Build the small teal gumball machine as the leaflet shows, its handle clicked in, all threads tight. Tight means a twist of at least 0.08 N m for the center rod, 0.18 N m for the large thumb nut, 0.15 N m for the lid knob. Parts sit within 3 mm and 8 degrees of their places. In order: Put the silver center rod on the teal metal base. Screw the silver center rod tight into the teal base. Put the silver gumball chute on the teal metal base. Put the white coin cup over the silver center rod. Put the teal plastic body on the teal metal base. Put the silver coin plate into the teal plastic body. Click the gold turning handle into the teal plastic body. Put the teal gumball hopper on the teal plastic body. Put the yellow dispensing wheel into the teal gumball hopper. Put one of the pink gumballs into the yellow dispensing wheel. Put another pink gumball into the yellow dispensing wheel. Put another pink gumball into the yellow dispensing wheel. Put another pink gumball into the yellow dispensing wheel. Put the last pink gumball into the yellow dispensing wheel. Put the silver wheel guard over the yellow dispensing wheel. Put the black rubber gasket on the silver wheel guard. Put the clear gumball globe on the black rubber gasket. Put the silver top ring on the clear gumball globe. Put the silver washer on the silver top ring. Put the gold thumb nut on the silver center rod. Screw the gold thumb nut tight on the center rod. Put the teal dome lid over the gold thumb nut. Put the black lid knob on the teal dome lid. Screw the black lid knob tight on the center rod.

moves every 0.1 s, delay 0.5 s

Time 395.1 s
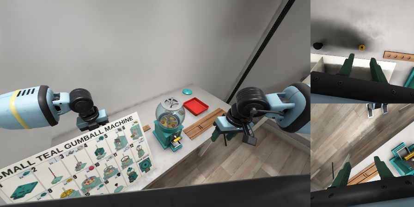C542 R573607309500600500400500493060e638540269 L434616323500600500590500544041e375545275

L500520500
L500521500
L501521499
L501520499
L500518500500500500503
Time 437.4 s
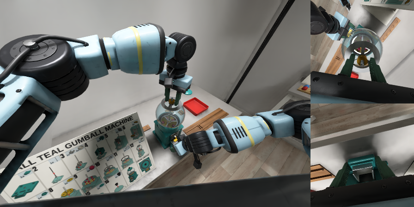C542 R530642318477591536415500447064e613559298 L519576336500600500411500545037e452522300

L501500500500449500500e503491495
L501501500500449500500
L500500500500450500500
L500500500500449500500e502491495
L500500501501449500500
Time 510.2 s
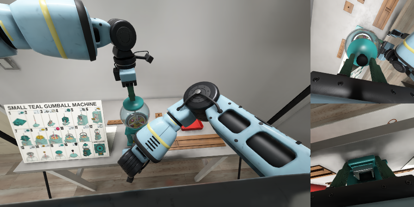C542 R478642315496582557400500493064e538553310 L477568336500600500525500403038e415507290

hold
L499500500500510500500
L499500500500523500500
L499500500500536500500
L500500500500545500500e497509504
L500500500500549500500
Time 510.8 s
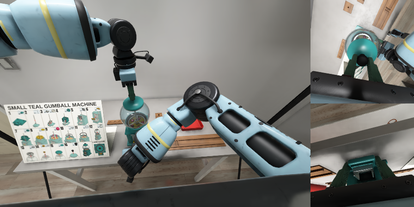C542 R478642315496582557400500493064e538553310 L477568336500600500525500403026e415507290

L499500500500550500500e498509504
L499501500500551500500
L499501500500551500500
L499501501500550500500e499509504
L500500501500550501500
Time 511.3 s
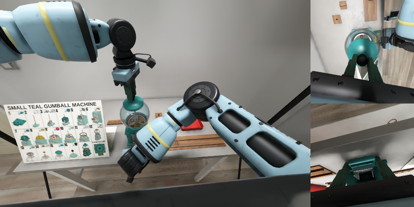C542 R478642314496582557400500493064e538553310 L477568336500600500457500410026e413512292

L500500501500551501500
L500500501500551500500e499508503
L500501501500550500500
L500501501500550500500
L500501500500551500500e500506502
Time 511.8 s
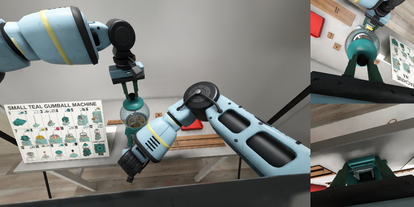C542 R478642315496582557400500493064e538553310 L477568336500600500401500484026e412517294

L500501500500551500500
L500501500500551500500
L500501500500550500500e500506502
L500500500500550500500
L500500500500551500500
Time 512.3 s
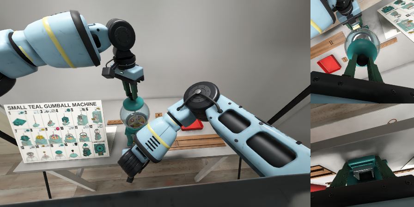C542 R478642315496582557400500493064e538553310 L477568336500600500430500571026e411522296

L500500500500550500500
L500500500500551500500e500504501
L500500500500551500500
L500500500500550500500
L500500500500550500500e500505501
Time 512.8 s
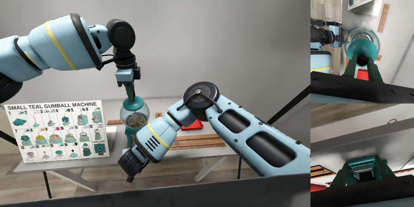C542 R478642315496582557400500493064e538553310 L477568336500600500518500598026e411526297

L500500500500551500500
L500500500500551500500
L500501500500551500500e500504501
L499501500500551500500
L499501500500549500500
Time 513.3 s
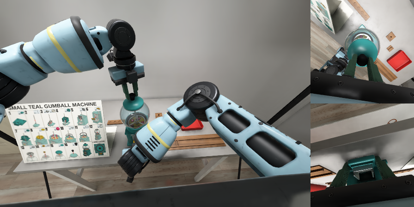C542 R478642315496582557400500493064e538553310 L477568336500600500591500542026e412529298

L499501500500539500500
L499501500500529500500e500500500
L499501500500516500500
hold
hold
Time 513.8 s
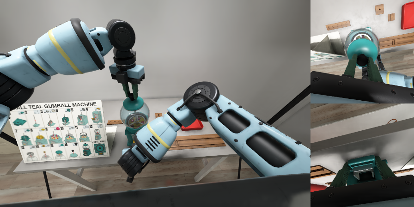C542 R478642315496582557400500493064e538553310 L477568336500600500587500450026e412532299

L499500500500499500515
L499500500500499500511
hold
hold
L501500500500497500500
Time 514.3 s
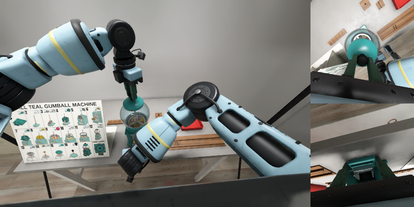C542 R478642315496582557400500493064e538553310 L477568337500600500569500428026e412532299

L501500500500479500500
L500500500500459500500
L500500499500451500500e499495499
L500500499500450500500
L500500500500449500500
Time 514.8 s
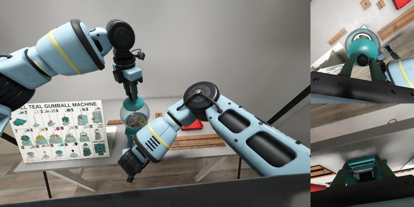C542 R478642315496582557400500493064e538553310 L477568337500600500571500430037e412532299

L500500500500450500500e500494498
L500500500500450500500
L500499500500449500500
L499501500500449500500e499494499
L499500500500449500500
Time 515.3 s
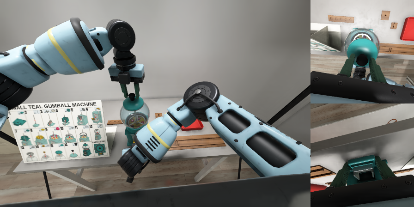C542 R478642315496582557400500493064e538553310 L477568336500600500600500510037e412530298

L500500500500449500500
L500499500500450500500e501492498
L500500499500449500500
L500500499500449500500
L500501500500450500500e501493498
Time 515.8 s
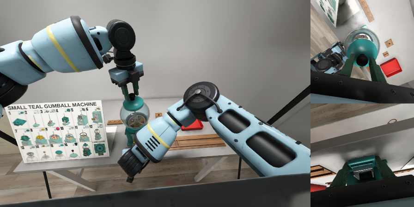C542 R478642314496582557400500493064e538553310 L477568336500600500541500591037e411526297

L500500501500450500500
L500499500500449500500
L500501500500450500500e500492497
L500500500500450500500
L500499499500449500500
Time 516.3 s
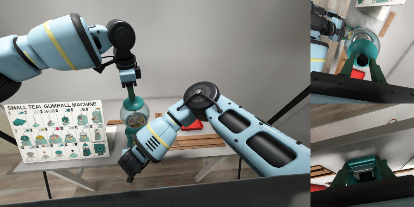C542 R478642315496582557400500493064e538553310 L477568336499600500449500586037e411523296

L500500500500450500500e500491497
L500500500500450500500
L500500500501449500500
L500498500501449500500e501490495
L499500500500449499500
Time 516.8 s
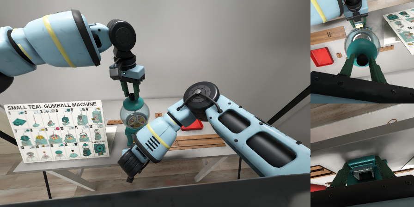C542 R478642315496582557400500493064e538553310 L477568336500600500401500516037e412519295

L500500500500450499500e502490495
L499502500500450500500
L500499500500449500500
L500501500500449500500e504489496
L500500500500453500500
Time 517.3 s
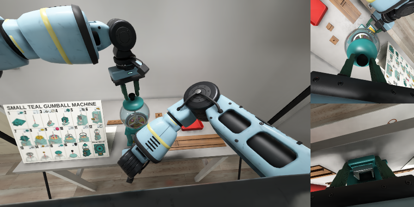C542 R478642315496582557400500493064e538553310 L477568336500600500430500429037e413514293

L500499500500471500500
L500499500500490500500
hold
hold
L499500500500501500477
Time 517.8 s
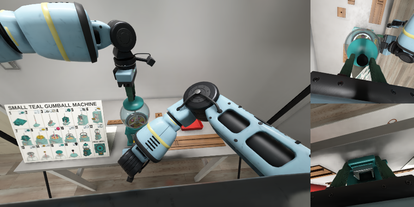C542 R478642315496582557400500493064e538553310 L477569337500600500516500401037e414509291

hold
L500500499500500500500
L500500500
hold
hold
L500500500500511500500
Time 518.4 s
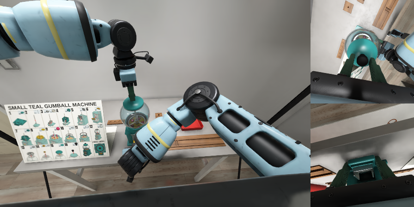C542 R478642315496582557400500493064e538553310 L477568337500600500525500403029e415508291

L500500500500523500500
L500500500500536500500e497506502
L500500500500545500500
L500500500500549500500
L500500500500551500500e497509504
L500500500500550500500
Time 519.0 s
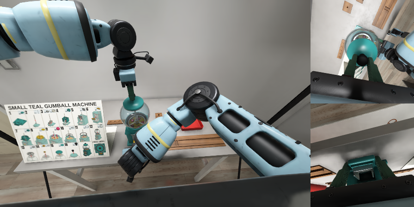C542 R478642315496582557400500493064e538553310 L477568336500600500513500401026e414510292

L500500500500551500500
L500500500500551500500e498509503
L500500500500551500500
L500500500499550500500e499507502
L500500500499550500500
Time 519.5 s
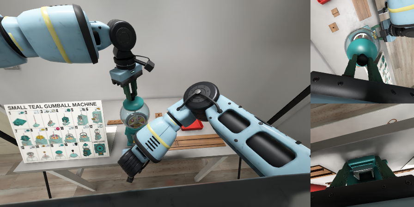C542 R478642314496582557400500493064e538553310 L477568336500600500433500426026e413514293

L500500500500550500500
L500500500500551500500e499507502
L500501500500551500500
L500501500500551500500
L500501500500551500500e500507502
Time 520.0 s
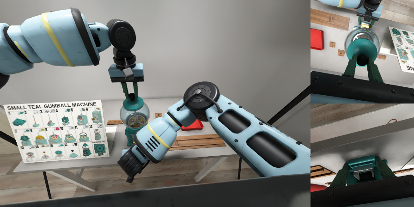C542 R478642315496582557400500493064e538553310 L477568336500600500401500512026e412519295

L500501500500550500500
L500501500500550500500
L500501500500550500500e500506502
L500501500500551500500
L500501500500550500500
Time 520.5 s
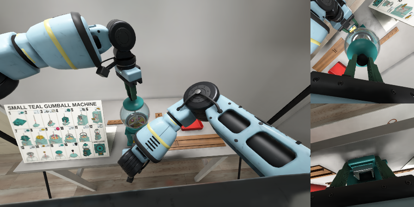C542 R478642315496582557400500493064e538553310 L477568336500600500454500589026e411524297

L500501500500551500500e500505502
L500500500500551500500
L500500500500550500500
L500500500500551500500e501504501
L500500500500551500500
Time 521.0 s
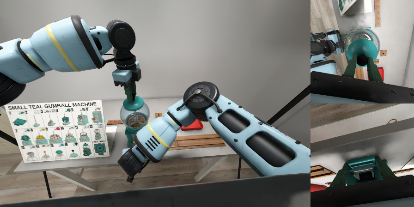C542 R478642315496582557400500493064e538553310 L477569336500600500554500584026e411528298

L500500500500551500500
L500500500500550500500e501504501
L500500500500548500500
L500500500500540500500
L500500500500529500500
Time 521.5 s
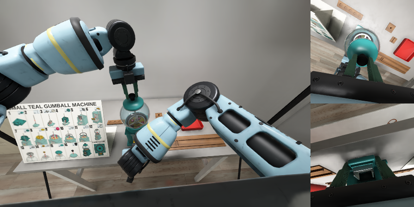C542 R478642315496582557400500493064e538553310 L477569336500600500599500513026e411530298

L500500500500516500500
hold
hold
L500500500500500500515
L500500500500500500511
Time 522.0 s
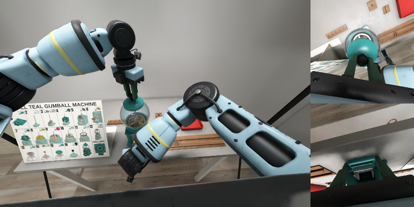C542 R478642315496582557400500493064e538553310 L477569337500600500576500435026e412533299

hold
hold
L500500500500496500500
L500500500500478500500e499495499
L500500500500460500500
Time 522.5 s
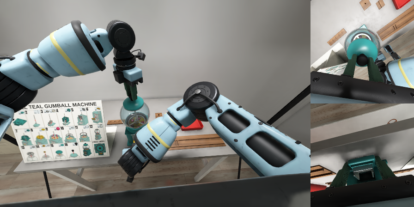C542 R478642315496582557400500493064e538553310 L477569337500600500570500428041e412533299

L499500500500452500500
L500500500500449500500e499494499
L500500500500449500500
L500500500500449500500
L500499500500450500500
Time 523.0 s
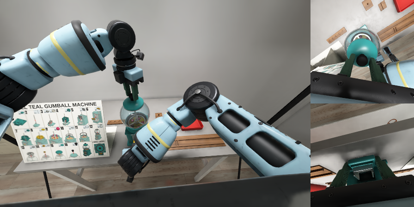C542 R478642315496582557400500493064e538553310 L477569336500600500584500446037e412531299

L500500500500450500500e501493498
L500500500500449500500
L500500500500450500500
L500501500500450500500e500493499
L500499500500450500500
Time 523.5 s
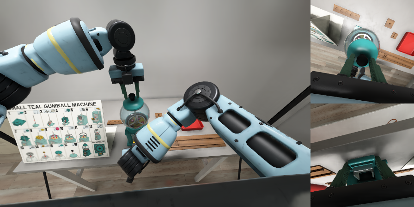C542 R478642314496582557400500493064e538553310 L477568336500600500593500537037e411529298

L499499499500450500500
L500499499500450500500e501493497
L500500500500449500500
L500500500500449500500e501492498
L500502500499450500500
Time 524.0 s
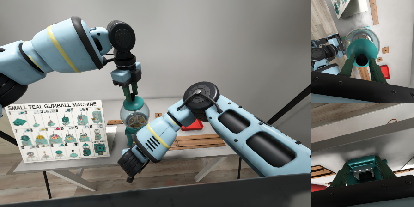C542 R478642314496582557400500493064e538553310 L477569336500600500523500597037e411525297

L500500500500450500500
L500499500500450500500e500490497
L500500500500449500500
L500500500500450500500
L499499500501449500500e500491496
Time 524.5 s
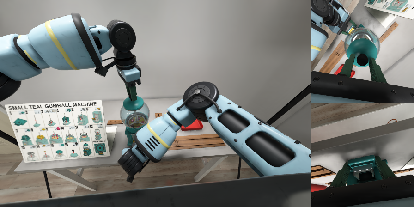C542 R478642315496582557400500493064e538553310 L477569336500600500433500574037e412522296

L499500500500449500500
L500500500500450500500e502490496
L500501500500449500500
L500500500501449500500
L500500500500449500500e502490496
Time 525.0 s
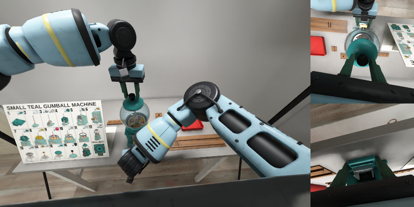C542 R478642314496582557400500493064e538552310 L477568336500600500401500488037e412517294

L500500500500449500500
L500499500500450500500
L500499500501453500500e503489494
L500500500501471500500
hold
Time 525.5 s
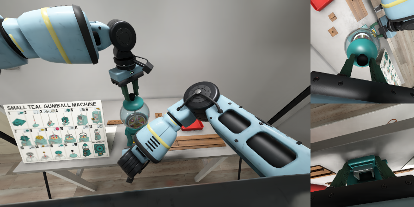C542 R478642314496582557400500493064e538553310 L477568336500600500462500408037e413512292

L500503500499499500500
L499500500
L500499499500500500477
L500499499
L500500500
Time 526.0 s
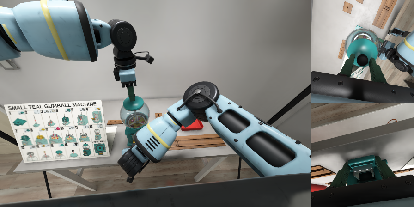C542 R478643315496582557400500493064e538553310 L477569337500600500525500403037e415509292

hold
hold
hold
L500500500500510500500
L500500500500521500500
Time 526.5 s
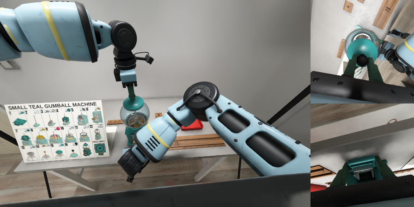C542 R478642315496582557400500493064e538553310 L477569337500600500525500403026e415509292

L500500500500532499500
L500500500500541499500e497507503
L500500500500545500500
L500500500500546500500
L500500500500546500500
L500500500500546500500e498507503
L500500500500546500500
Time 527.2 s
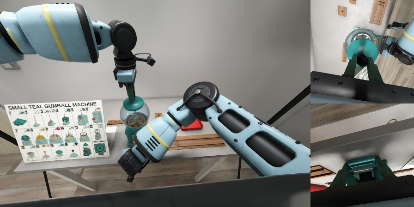C542 R478642315496582557400500493064e538553310 L477569337500600500488500401026e413512293

L500500500500546500500
L500500500500546500500e499507502
L500500500500546500500
L500500500500546500500
L500500500500546500500e500506503
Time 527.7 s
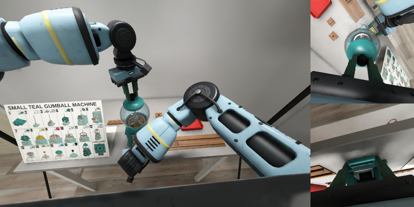C542 R478642314496582557400500493064e538553310 L477569336500600500416500446026e412516294

L500500500500546500500
L500500500500546500500
L500500501500546500500e501506502
L500500501500546500500
L500500501500546500500
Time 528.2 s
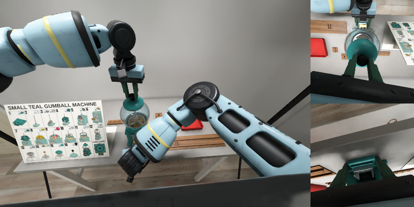C542 R478642315496582557400500493064e538553310 L477569336500600500407500537026e411520295

L500500500500545500500e501505502
L500500500500536500500
L500500500500526500500
L500500500500514500500
hold
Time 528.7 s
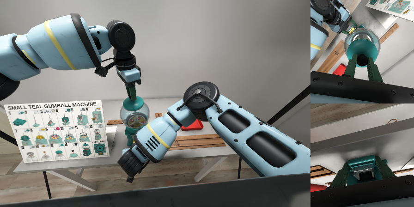C542 R478642315496582557400500493064e538553310 L477569336500600500469500595026e411525297

hold
L500500500500509500500
L500500500500519500500
L500500500500530500500e501501501
L500500500500538500500
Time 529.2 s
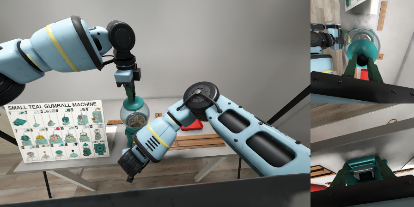C542 R478642315496582557400500493064e538553310 L477569336500600500510500600026e411526297

L500500500500542500500
L500500500500543500500
L500500500500542500500e501502501
L500500500500542500500
L500500500500543500500
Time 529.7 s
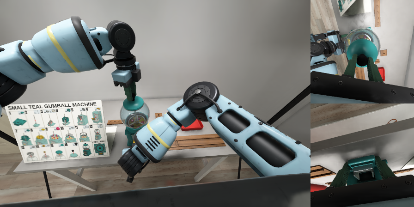C542 R478642315496582557400500493064e538553310 L477569336500600500550500586026e411527298

L500500500500542500500
L500500500500543500500e500502501
L500500500500543500500
L500500500500542500500
L500500500500541500500
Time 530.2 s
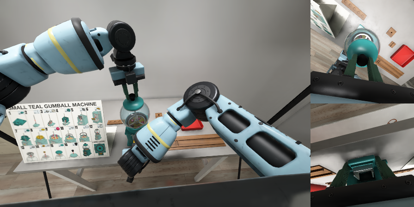C542 R478642315496582557400500493064e538553310 L477569336500600500595500531026e412530298

L500500500500534500500
L500500500500524500500e500499499
L500500500500513500500
hold
hold
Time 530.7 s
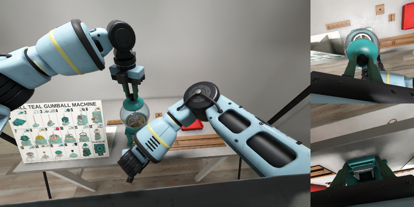C542 R478642314496582557400500493064e538553310 L477569336500600500588500453026e412532299

L500500500500500500515
L500500500500500500511
hold
hold
L499499500500496500500
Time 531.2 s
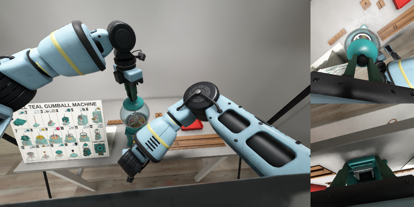C542 R478642315496582557400500493064e538553310 L477569337500600500570500428026e412532299

L499499500500478500500
L500500500500460500500
L500501500500452500500e499495499
L500500500500450500500
L500499500500449500500
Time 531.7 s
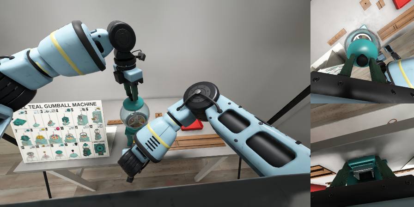C542 R478642315496582557400500493064e538553310 L477569336500600500570500429037e412532299

L500500500500449500500e500494498
L500500500500449500500
L500500500500450500500
L499501499500449500500
L499500500500449500500e499492498
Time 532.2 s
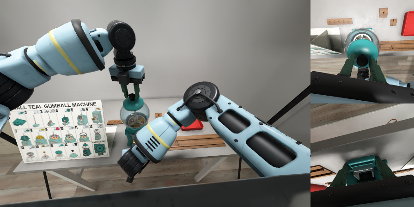C542 R478642315496582557400500493064e538553310 L477569336500600500600500509037e412530298

L500500500500450500500
L501500500500450500500
L500500500500450500500
L500499500500449500500e501491498
L500500500500449500500
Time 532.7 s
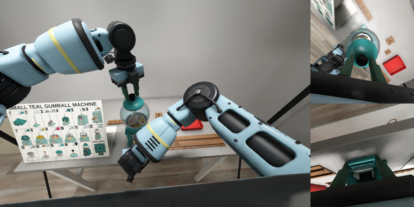C542 R478642315496582557400500493064e538553310 L477569336500600500557500582037e411528298

L500500499500449500500
L500500499500450500500e501492498
L500499500500450500500
L500499500500450500500
L500500500500450500500e501492497
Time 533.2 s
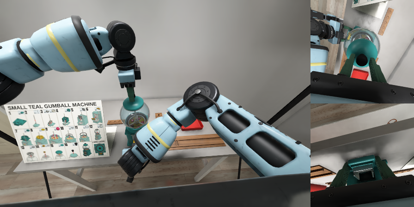C542 R478642315496582557400500493064e538553310 L477569336500600500466500594037e411524297

L500500500500449500500
L500500500500449500500
L500501500500450500500e500491497
L500500500500450499500
L499500500500449500500
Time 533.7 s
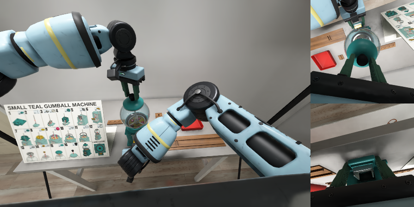C542 R478642315496582557400500493064e538553310 L477569336500600500404500527037e412520295

L499498500501449500500e502489495
L500499500500449500500
L500500500500449500500
L500503500500449500500e503490496
L500500500500453500500
